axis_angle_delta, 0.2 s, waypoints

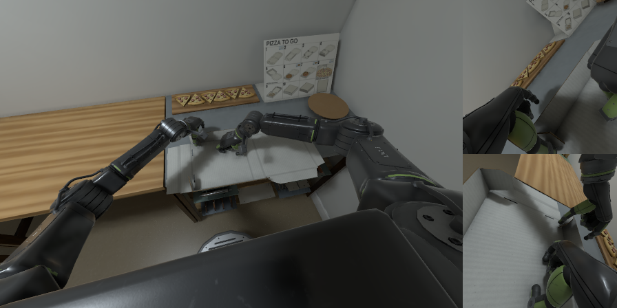R 484 -106 822, -6 -12 -99, 45 88 -13, 30, tips 16 16 107, 16 78 107, 6 44 75, -10 40 66, -22 39 60. L 601 19 858, 15 -8 -99, -88 45 -17, 58, tips 14 4 124, 15 -96 125, 6 -44 74, -10 -40 66, -21 -39 60. Base. Head -13 56. Camera 89 -17 1432, 54 -12 -83, -22 -97 0

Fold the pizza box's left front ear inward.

right position: -0.4 -0.2 -1.3; rotation: -0.84 0.55 0.06 2.1; gripper: 3.8; thumb: 0.0 0.0 0.0; index: -0.2 1.7 0.5; middle: 0.0 0.0 0.0; ring: 0.0 0.0 0.0; little: 0.0 0.0 0.0
left position: 1.0 -0.8 -0.4; rotation: -0.31 -0.86 0.40 0.1; gripper: 5.8; thumb: 0.1 0.0 0.0; middle: 0.1 0.0 0.0; ring: 0.0 -0.1 0.0; little: 0.0 0.0 0.0
base: 0.0 0.0 0.0
